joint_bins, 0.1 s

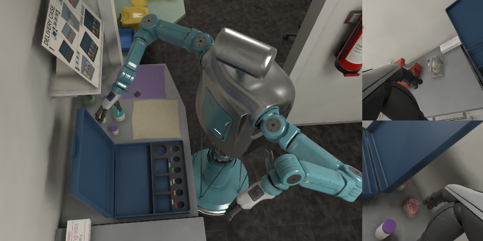R joints 66 71 -81 111 -138 41 -131, 506 -318 117, 14 3 -99, 97 19 14, 96, tips 15 -12 123, 21 106 124, 4 106 125. L joints 65 104 -22 124 102 -85 28, 329 415 419, 0 0 -100, -100 0 0, 96, tips 15 12 123, 21 -106 124, 4 -106 125. Torso joints 380. Base. Camera 707 585 1454, -30 -45 -84, -86 51 4

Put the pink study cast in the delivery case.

125 124 129 124 121 124 132 255 128 129 128 128 128 128 128 130 128 128 128 128 128 128 128 128 255 128 128 128 128 128 128 128 128 128 128 128 128 128
